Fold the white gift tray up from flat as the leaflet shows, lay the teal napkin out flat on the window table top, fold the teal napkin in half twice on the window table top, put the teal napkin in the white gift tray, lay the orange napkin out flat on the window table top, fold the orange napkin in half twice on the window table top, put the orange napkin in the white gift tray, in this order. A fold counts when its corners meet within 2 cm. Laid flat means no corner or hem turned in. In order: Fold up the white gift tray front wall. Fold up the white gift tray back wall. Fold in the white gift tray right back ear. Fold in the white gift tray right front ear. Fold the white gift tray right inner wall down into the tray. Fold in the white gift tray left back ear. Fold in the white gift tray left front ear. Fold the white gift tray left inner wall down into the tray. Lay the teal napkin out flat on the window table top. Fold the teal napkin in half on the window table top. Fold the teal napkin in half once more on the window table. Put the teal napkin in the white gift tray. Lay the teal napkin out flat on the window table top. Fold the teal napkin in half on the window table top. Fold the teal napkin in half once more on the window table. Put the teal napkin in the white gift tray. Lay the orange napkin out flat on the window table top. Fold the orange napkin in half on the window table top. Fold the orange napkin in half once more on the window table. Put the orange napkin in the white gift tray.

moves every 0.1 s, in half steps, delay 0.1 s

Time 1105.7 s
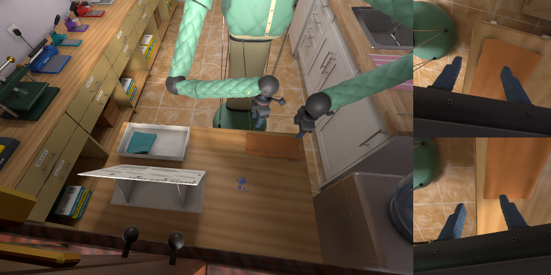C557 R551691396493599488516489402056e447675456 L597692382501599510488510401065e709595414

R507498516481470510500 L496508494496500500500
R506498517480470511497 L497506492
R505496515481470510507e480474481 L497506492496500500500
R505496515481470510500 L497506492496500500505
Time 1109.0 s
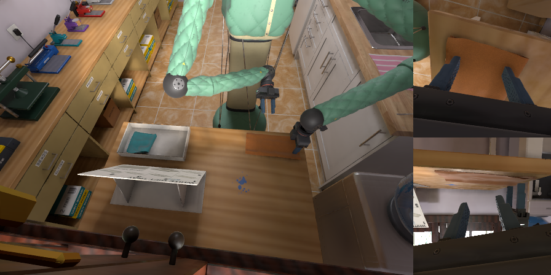C557 R569695412498542409597523509045e456644421 L595708369499600500488499401070e703602411

L495516502
L497510501
L499504502
hold
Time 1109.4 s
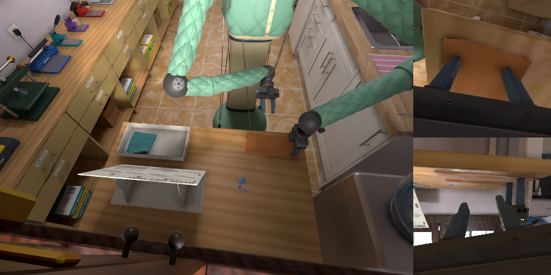C557 R569695412498542409597523509045e455644421 L594711369499600500488500401070e702604410

L502500501
L506500502
L510500502
L513500501
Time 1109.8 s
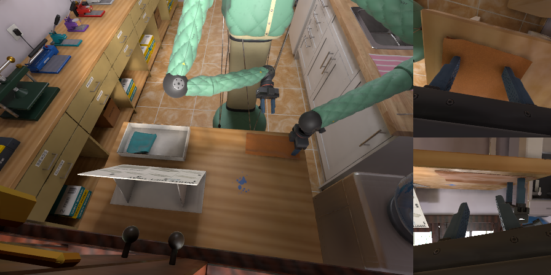C557 R569695412498542409597523509045e456644421 L595711369499600499488499401070e703604411

L517500500500502500500
L522500500
L524500499
L522500498e505494504
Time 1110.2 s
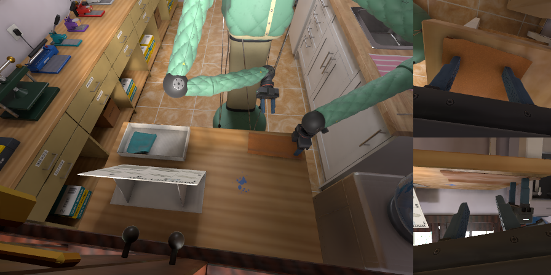C557 R569695412498542409597523509045e456644421 L598711369499600499487499401070e705604413

L520500499
L522500498500502500500
L522500500
L520500499
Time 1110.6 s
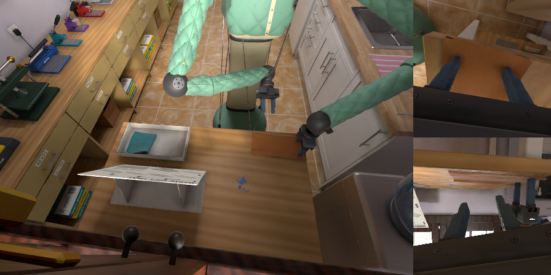C557 R569695412498542409597523509045e456643421 L603711368499600499486499401070e708602415

L517500500
L514500502
L510500502501502498500
L506502502
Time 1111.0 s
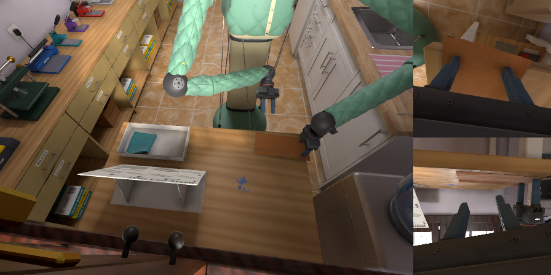C557 R569695412498542409597523509045e455643421 L607711368499600499486499401070e710601417

hold
hold
hold
hold
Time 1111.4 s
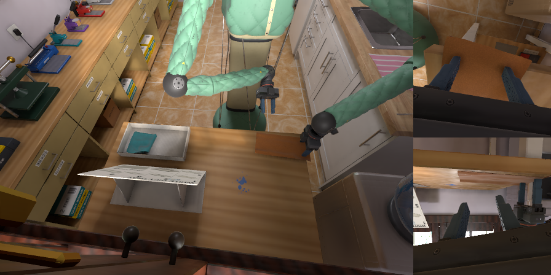C557 R569695412498542409597523509045e455643421 L607711368499600500485499401070e710601417

hold
L502502501500496500500
L504502502500494500500
L504500502500494500500
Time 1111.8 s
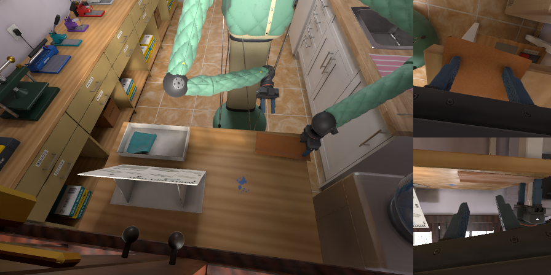C557 R569695412498542409597523509045e455643421 L608711367499600499486499401070e710601417

L503500503500492500500
L503500503501492498500
L503500503501494498500
hold
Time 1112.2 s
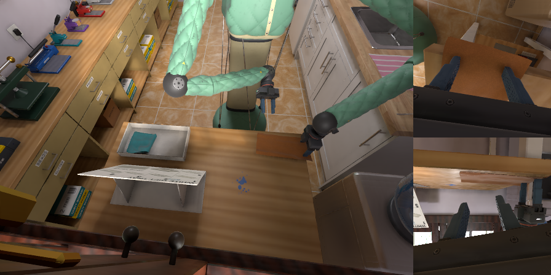C557 R569695412498542409597523509045e455643421 L608711367499600500491499400070e711601417

L501500503500498500500
hold
hold
hold
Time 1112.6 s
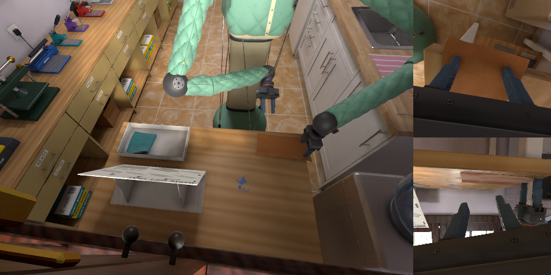C557 R569695412498542409597523509045e455643421 L608711367499600500492500400070e711601418

hold
hold
hold
hold
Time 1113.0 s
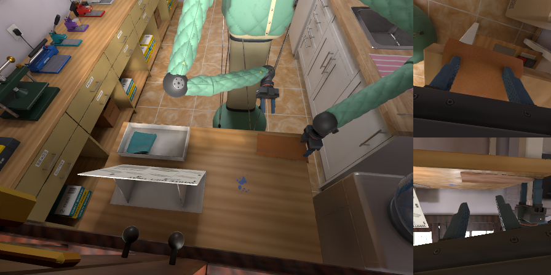C557 R569695412498542409597523509045e455643421 L608711367499600500492500400070e711601418

R504498502498500504500 L501486503
R510500502498498510503 L503472503
R518502503497496514500 L499462502
R523504503495496517500e531510493 L497462503500500500503
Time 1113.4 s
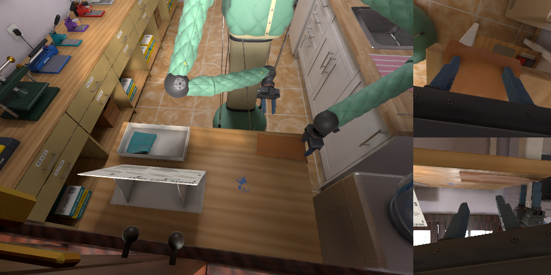C557 R571695412497542409596527509045e458644421 L609709367499600500493500400070e712600418

R525504502495494517496e525526508 L499472502502494505500e503490499
R523504501497494518495e515534517 L504484500505488509496
R522504500497496518500e513536520 L508486497509482515500
R521506502495496517500e515536521 L510484497511476520490
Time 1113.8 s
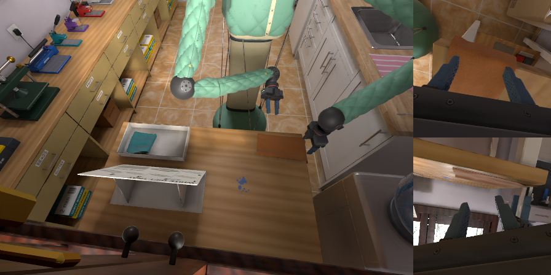C557 R576696412495539408591539512043e463648422 L609703367496600501497501400073e714598419

R524504503494494519500e517536522 L513482494511474522500
R524504503494494519500e517534522 L514484493511474522497
R523504503497494518500e516534524 L512484492511474522500
R522504500497494518503e514532523 L511482494511476522500
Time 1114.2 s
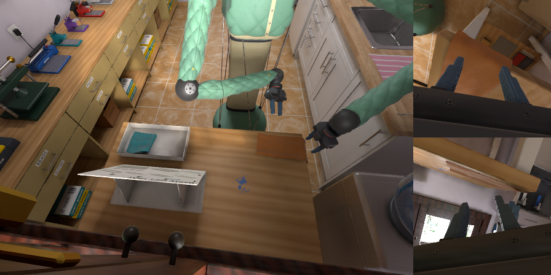C557 R581698412493535407584552514043e467656426 L612701365480598507514510402060e720597426

R523504501495494517500e518532525 L511482494513476522500
R523504503495496517500e519530523 L511482494513474522495
R523506503494496519496e518532525 L511484494511474522500
R523504501494494519500e517532526 L511482494511474522497
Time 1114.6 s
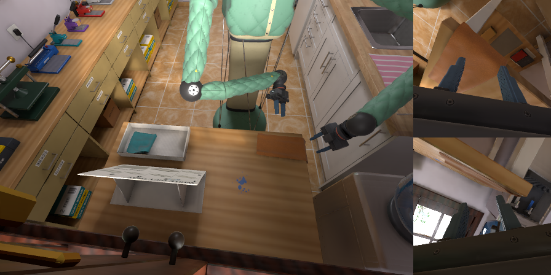C557 R586699412492532405576564515046e471663432 L615697363463592511530523407055e725598432

R522506500497494518500e515530526 L511482494511474522500
R522506500497494518500e517530526 L511482494511476520500
R524506495497496518500e522530526 L512482492513476520500
R525506493497496518500e524530527 L510486491513476522500
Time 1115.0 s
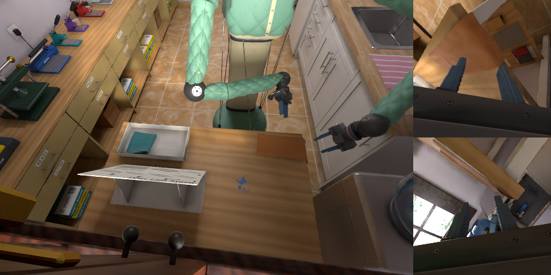C557 R591701411492528404565574516040e474670437 L618694361447584509542536417052e729598438

R525506491496498520500e526528528 L509500493517480522500
R525508491496498520503e525528529 L504510495521486522497
R524510488497496518500e525528529 L502516494526488521507
R523510490497496518500e524526527 L504518495526488521500
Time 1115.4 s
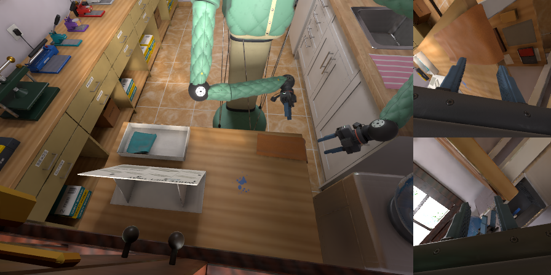C557 R597703409489524404553583515040e479676444 L620694359433573511546553429052e731601441

R525508491497498518496e527526528 L504516495526486521500
R527504492496498520495e529526529 L505518498526488521500
R525506491496496520500e528526531 L505516498524488521500
R523506490496496520505e528522526 L505516498524488521500
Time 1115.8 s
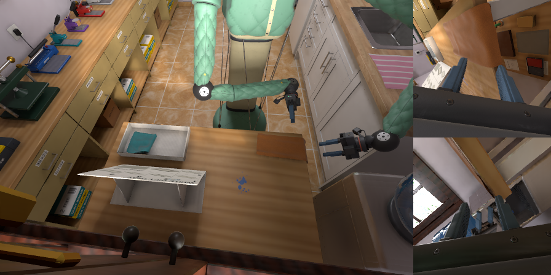C557 R603705406488521403540590515043e484682450 L622699358421559517542572446049e728608441

R523506490497496518500 L504514495524488521503
R525508491497496518500 L502516494526486521500e477554497
R525508491497498518500 L504516495524486521497e476562505
R527508492497498518500 L506516496524488521500e475566509
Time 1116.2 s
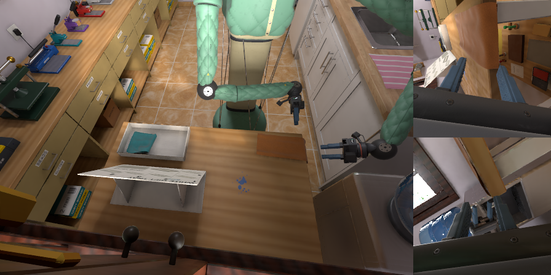C557 R608708403488517402526596513038e490685453 L623703356411542519534587465052e726616441

R525506491496498520500 L506516496526488521500e473570508
R523508490498496521503 L507516494526488521500e470572510
R523506490499496519500 L505514493524488521500e469568511
R521506491498498514495 L503510493520488519500e469562511
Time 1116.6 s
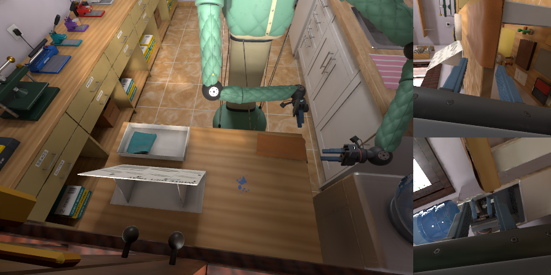C557 R614710401488513402512599512041e497683449 L625707354405525517522596485047e722629445

R517504494497498512500 L502510494517490516500
R512502496498498510500 L503506497513494512500e475542503
L501500498
L497498501502498501500
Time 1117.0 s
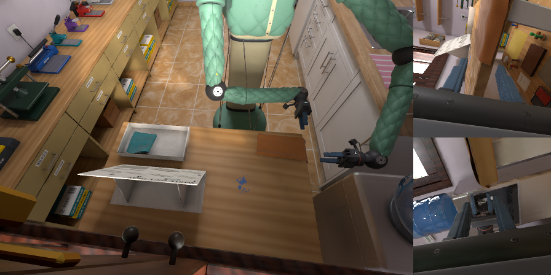C557 R618711399488510401502599510036e501681448 L627710353402511513511599499047e718638448

hold
hold
hold
hold
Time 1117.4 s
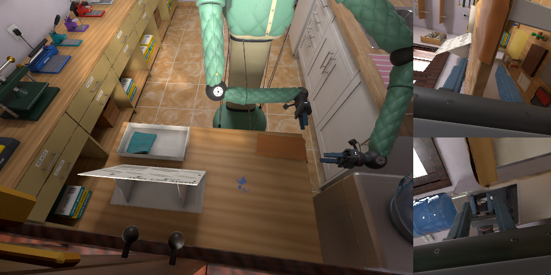C557 R618711399488510401501599510036e501681447 L626710352401511512511599500047e718639448

R499500493500500500504 L493498501e484518496
R500502485500500500508 L487500501
R499502480 L481504503e477528497
R497502480500500500504 L482502501500500500505
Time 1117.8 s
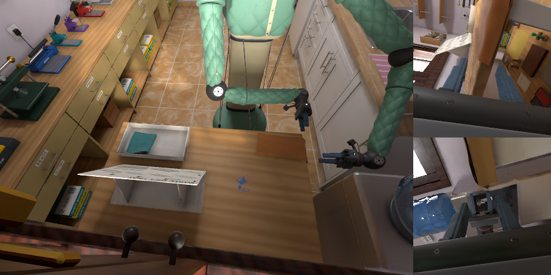C557 R618712397488511401501599510044e501681447 L625710352401511512511599500047e717640449

R497502480 L478502502e476530497
R497502481 L478502500500500500497
R496500483 L478504502e476530497
R495498485 L480500501
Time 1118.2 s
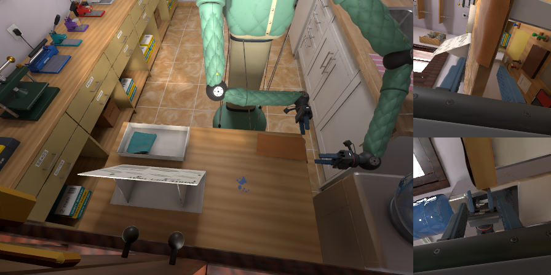C557 R618713392488511401501599510048e502680446 L621712352401511513511599500052e715644449

R496496483 L481502503e478528500
R494496478 L487498501e478528500
R493498474 L490500503
R495498474 L491496501e481522499
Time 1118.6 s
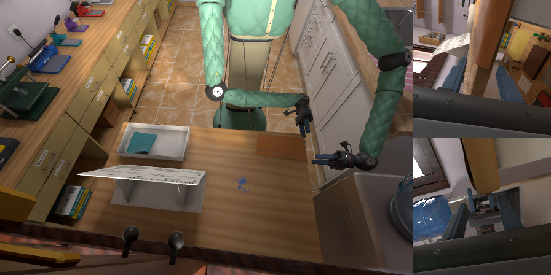C557 R617713387488510401501599510048e501679445 L618712352401511513511599500050e712649451

R497498475 L488498504
R496496477 L485498505e478526502
R495496474 L484494502
R493496474 L483496506e478524500
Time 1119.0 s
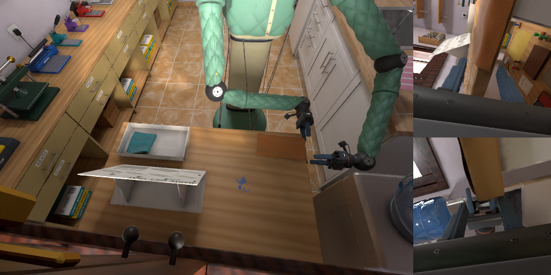C557 R616713382488511401501599510048e501678443 L615713352401511513511599500050e711652452

R495498474 L485496505
R495498474 L484500507e478526502
R496498477 L484496502e476528501
R497498481 L483498504
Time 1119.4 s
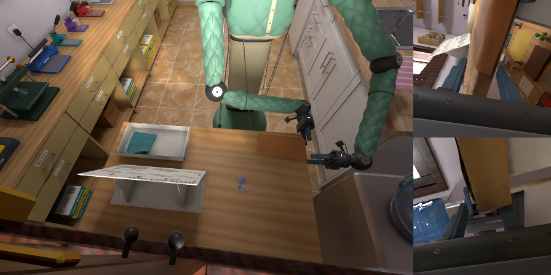C557 R615714375488510401501599510048e501677442 L612713353401511513511599500050e709655454

R497496486 L488496502e478522500
R496496488 L492496503
R498496495
hold
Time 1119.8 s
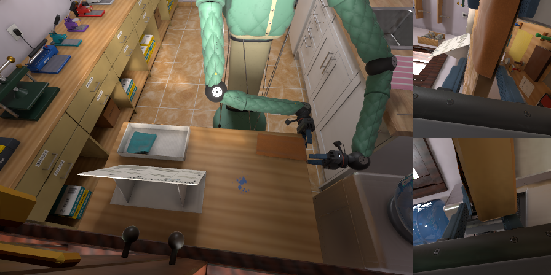C557 R615714372488511401501599510048e501676441 L610713353401511512511599500050e706659456

hold
hold
R496496500 L495496502500500500505
R491496501500500500496 L492496503
R493494501 L495494502
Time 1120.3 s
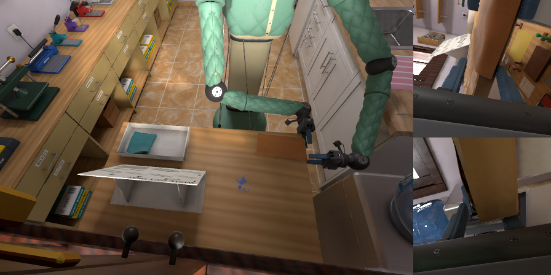C557 R615714372488511401501599511048e501676440 L610713353401511512511599500050e706659456

R497492503500500500495 L499492502498500499493
R501490503e512494492 L502490501
R504490502500500500494 L504490502500500500482
R504490502 L504490502
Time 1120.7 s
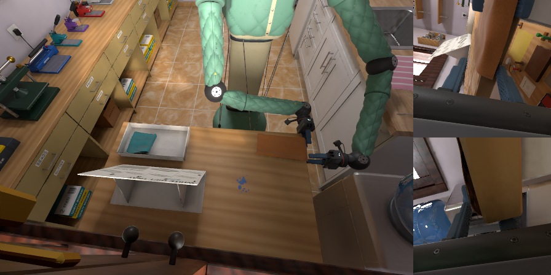C557 R615712372488511401501599511033e500675440 L610712353401511512511599499038e707659456

R503490503498500499494 L504488502500500500494
R503488503 L504488500
R502488501500500500495 L504490500500500500495
R502490501 L504490502
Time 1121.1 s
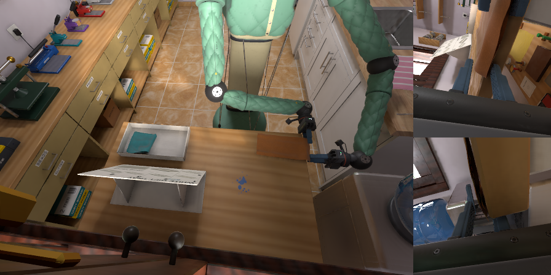C557 R616711372488510401501599510022e501675439 L611710352401511513511599500026e708658456

R501492503 L501490503
R498492504
R497494503 L497494503
R497496503
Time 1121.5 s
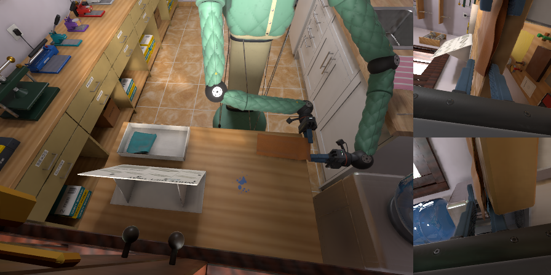C557 R616710372488511401501599511022e501674439 L611709352401511513511599500026e708657456

L497496501500500500503
hold
hold
L498496504498500499495
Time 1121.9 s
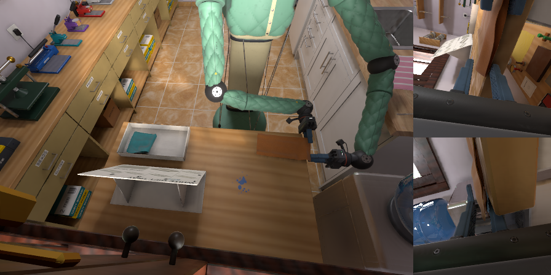C557 R616710372488511401501599511022e500674439 L611709352401510513511599500029e708657456

hold
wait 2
L496498500
L493498501
R497496503 L492498503
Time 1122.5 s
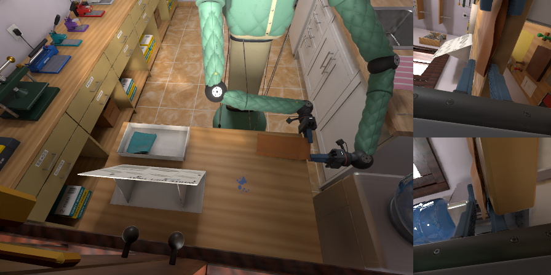C557 R616710372488511401501599511022e500674439 L611709352401511513511599499024e708657456

R497498503500500500489 L492498503500500500488
L493500501
R497500501500500500478 L497502501500500500482
R497500501
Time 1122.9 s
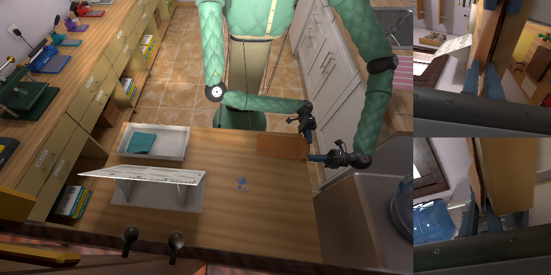C557 R615710372488511401501599511011e500675439 L610709353401511513511599499012e707658456

R497500501 L498500504
hold
hold
hold
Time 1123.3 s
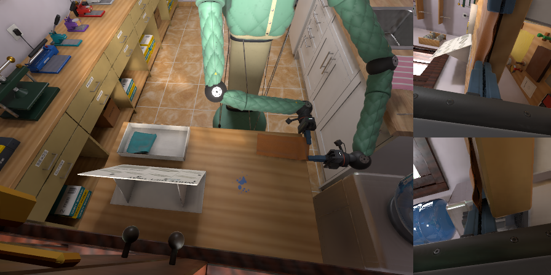C557 R615711372488511401501599511002e500675439 L610710353401511513511599499002e707658456

R495490502497502490500 L495486502499500491500
R490484504497502480500 L493478501498500484500
R489480506496502477500 L493472501497500481500
R490480504496502477500 L490476503497500481500
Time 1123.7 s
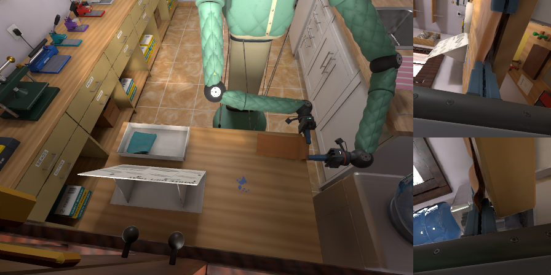C557 R614709372488511401510599510002e499676440 L609708353402518512518598499002e709656455

R488482504495502474500e496504505 L488478504497500480500
R487484506496502473500 L487482506498500478500
R487484506497502471500 L487482506497500475500
R488484504497504471500 L488482504496500477500
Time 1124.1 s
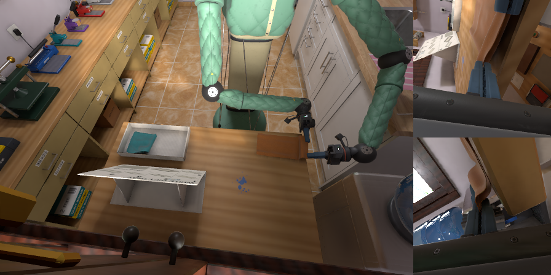C557 R612706373488511401529595507002e496677442 L606704353406533512533594497002e714649454

R488482504497504471500 L486482503496500477500
R487484506497502471500e494508509 L486484503497500475500
R487484506494502472500 L488484504497500475500
R487482506494504472500 L485484505496500477500
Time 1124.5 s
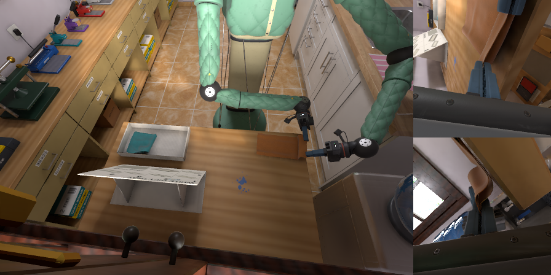C557 R610703373488511401549587504002e493680445 L604701353414549511549587495002e718641450

R482480508496504468500 L483480506496500473500
R477478508496504466500 L479478504496500468500
R475478507495502464500e483508515 L476478505496500466500
R477478508495502465500 L478480506496500466500
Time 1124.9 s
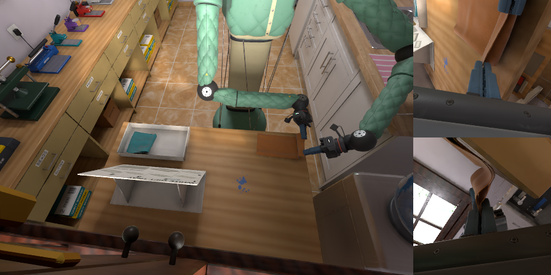C557 R606699374488511401568573500002e489682449 L600698354426566510566575493002e719634445

R477478508495504465500 L478478506496500468500
R477478508496504466500 L478478506494502467500e481474456
R479478509496504466500 L478478506495502465500
R477478508495504465500e486508514 L479478504496500466500
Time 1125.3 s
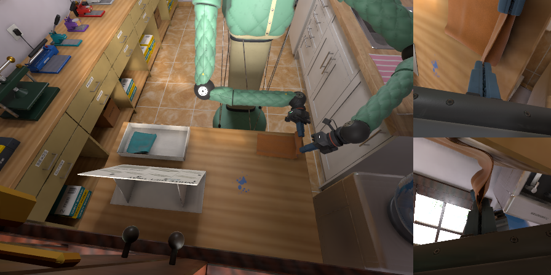C557 R602695375488511401584553496002e485684454 L596694355444582507582557490002e718628438

R473480508495504465500 L476480505496500466500
R470482510496502468500 L475482507496500468500
R468482511496502468500 L470482510496500468500
R466482510496504468500e478506517 L470482510495500465500
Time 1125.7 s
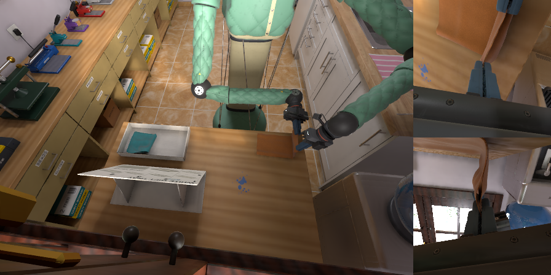C557 R596692376489510401595531492002e480687458 L591691356465593505593536489002e712624429

R468484509495504470500 L470482510496500466500
R469484507496504468500 L470482510496500466500
R468482509496502468500 L468480509496500466500
R468484511496502468500 L468482509496500466500
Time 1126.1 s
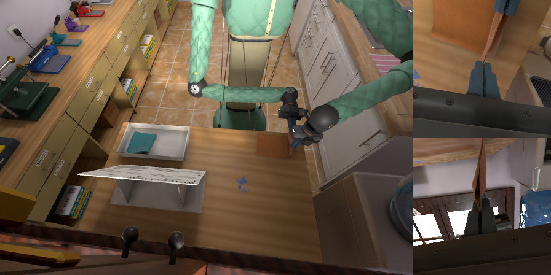C557 R590689377489510401599507489002e475689463 L585687358488599501599512488002e703623419

R468494509497504471500e479506520 L470492510497500471500e440494450
R468504509497504471500 L473502508497500475500
R471506508495502470500 L474508507496500477500
R473508508495502470500 L474510507497502480500
